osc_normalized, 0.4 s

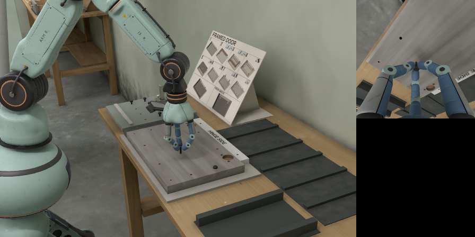R 373 -243 73, 0 0 -100, 97 26 0, 9, tips 0 -10 146, 11 7 146, -12 6 146. Base. Camera -71 -1340 699, 34 84 -41, 92 -40 -5

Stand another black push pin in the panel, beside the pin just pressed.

[-0.044, -0.422, -0.016, 0.000, 0.000, 0.000, 1.00, 0.000, 0.000, 0.000, 0.000, 0.000, 0.000, 0.000, 0.000, 0.000, 0.000, 0.000, 0.000]
